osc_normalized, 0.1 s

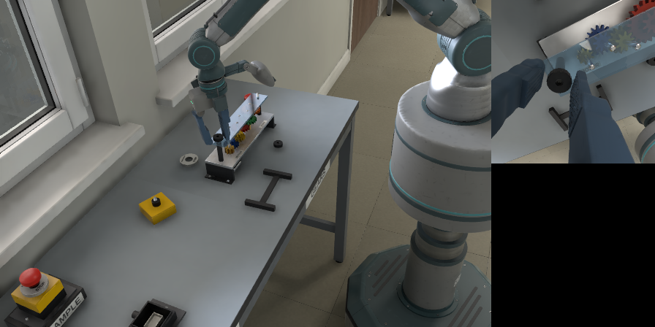R 469 405 130, -3 -7 -100, -41 -91 8, 34. Base. Camera -342 1108 858, 57 -55 -61, -73 -68 -8

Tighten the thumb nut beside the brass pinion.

[0.022, 0.001, 0.005, -0.004, -0.001, 0.322, 0.34, 0.000, 0.000, 0.000]
